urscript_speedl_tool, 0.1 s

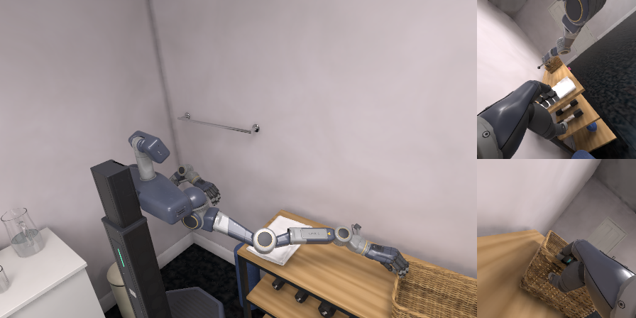R 528 894 816, 50 82 -28, 72 -57 -40, 12, tips 16 33 123, 21 59 124, 4 62 124, -12 58 121, -27 60 110. L -219 849 1292, 32 90 -28, -68 43 59, 48, tips 15 -16 124, 21 -78 125, 4 -78 125, -13 -79 122, -28 -81 109. Camera 999, -4 42 91, 100 8 0

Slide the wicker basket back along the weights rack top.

speedl(in_tool([0.000, 0.000, 0.000, 0.00, 0.00, 0.00]), a=5) # right
rq_move(254) # right
set_thumb([0.000, 0.000, 0.000]) # right
set_index([0.000, 0.000, 0.000]) # right
set_middle([0.000, 0.000, 0.000]) # right
set_ring([0.000, 0.000, 0.000]) # right
set_little([0.000, 0.000, 0.000]) # right
speedl(in_tool([0.000, 0.000, 0.000, 0.00, 0.00, 0.00]), a=5) # left
rq_move(127) # left
set_thumb([0.000, 0.000, 0.000]) # left
set_index([0.000, 0.000, 0.000]) # left
set_middle([0.000, 0.000, 0.000]) # left
set_ring([0.000, 0.000, 0.000]) # left
set_little([0.000, 0.000, 0.000]) # left
